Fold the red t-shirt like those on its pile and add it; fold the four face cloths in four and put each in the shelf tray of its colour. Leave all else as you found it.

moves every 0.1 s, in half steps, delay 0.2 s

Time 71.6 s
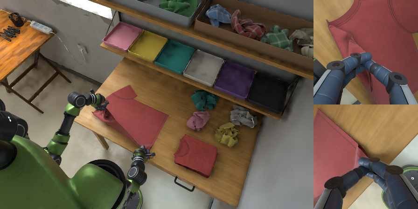C560 R491797338524586546528539412000t500501643i512496644m488503647e443745221 L423780405510597520590482541000t500502645i512501645m488493648e367760313

R508494514469500514500 L499514496486502508500
R508496514469500514500 L499514496486502508500
R506496515471498513500 L499516498486502508500
R506498517472498515500t500525482 L499516498486502508500
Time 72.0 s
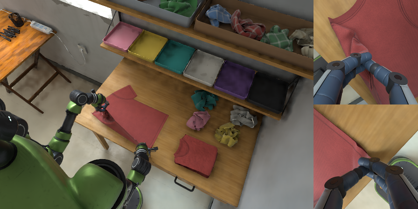C560 R492797340516594530526526407000t500501643i512496644m488504648e448750229 L422783404506599511591490541000t500502645i512501645m488493648e369760317

R506498517472498515500 L499518498484502508500
R506498517470498516500 L500518500484500508500
R506498517470498516500 L501518502484502508500
R506500517470498516500 L504518505482502509500
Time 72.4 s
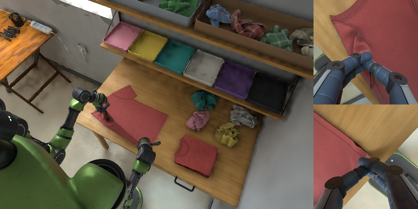C560 R493797343507599514525512404000t500502643i512496644m488504648e454756241 L422786404501600503591498541000t500502645i512501645m488493648e371760321

R507502519472498515500 L506520510482502509500
R507504519472498515500 L508520514480502510500
R507508519472498515500 L509522518480502510500
R507510519472498515500 L512522521480502510500
